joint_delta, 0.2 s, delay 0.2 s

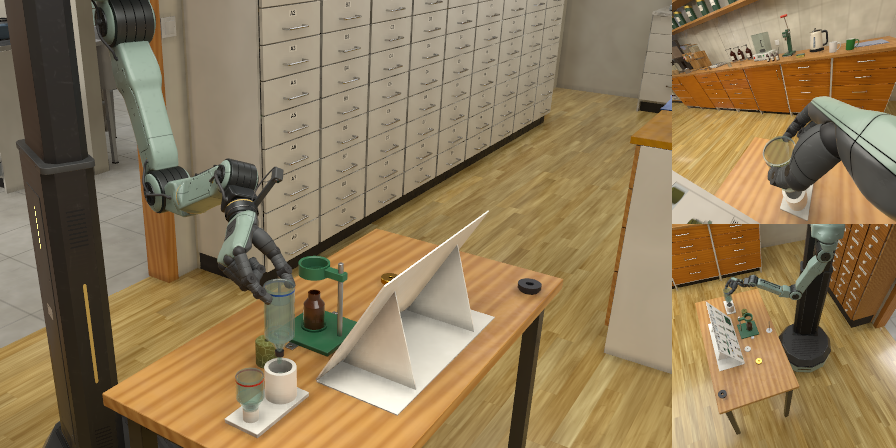R joints 86 18 99 -23 -65 85, 85 -700 242, 31 -65 -69, -90 -43 0, 33, tips 19 20 148, 19 91 149, 8 54 76, -14 51 67. Torso joints 706. Base. Camera -514 -1782 884, 52 77 -38, 83 -55 2

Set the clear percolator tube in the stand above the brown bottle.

R462470624529417447485t501512498i502487498m500500500r500500500 B500500500
